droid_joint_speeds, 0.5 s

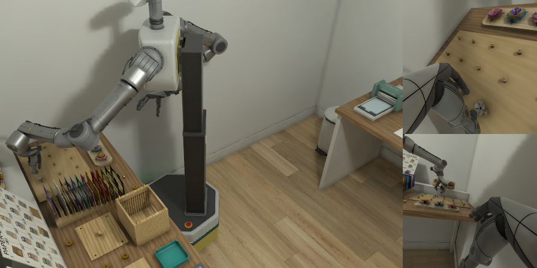R joints -55 37 -25 134 106 -6 -76, 163 -140 58, 32 54 -78, 87 16 47, 104, tips 9 -10 133, 25 112 135, 6 113 135, -11 113 131. L joints 38 48 -44 75 82 -71 -59, 627 375 53, -8 25 -97, -17 95 26, 21, tips 15 -25 122, 17 -77 124, 7 -47 80, -11 -43 71. Torso joints 869. Base. Camera -226 1709 1349, 3 -79 -62, -100 -4 0

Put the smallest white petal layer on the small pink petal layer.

[0.00, 0.00, 0.00, 0.00, 0.00, 0.00, 0.00, 0.00, 0.000, 0.000, 0.000, 0.000, 0.000, 0.000, 0.000, 0.000, 0.000, 0.000, 0.000, 0.000, 0.04, -0.08, -0.02, -0.20, 0.05, -0.04, -0.25, 0.79, 0.000, 0.000, 0.000, 0.000, 0.000, 0.000, 0.000, 0.000, 0.000, 0.000, 0.000, 0.000, 0.000, 0.000, 0.000, 0.000]
